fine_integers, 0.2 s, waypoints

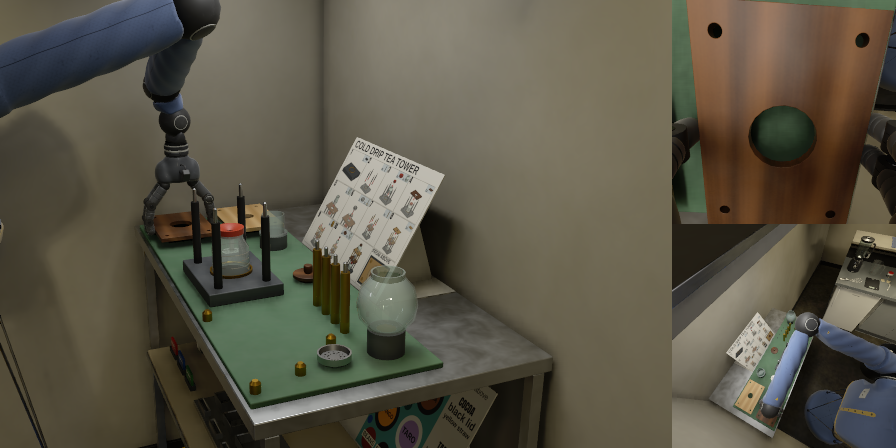R 563 303 44, 0 0 -100, -99 -16 0, 138, tips 0 -82 177, 15 78 178, -15 79 178. Base. Camera 482 -1605 643, 24 92 -31, 97 -25 1
56284,30301,4435,23911,-20362,-28,13808,0,-8213,17677,1517,7827,17798,-1517,7864,17823,0,0,0

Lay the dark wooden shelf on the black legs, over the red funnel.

56277,30301,4449,23876,-20297,74,13186,0,-7461,17877,1517,7301,17985,-1517,7449,18012,-18,71,6
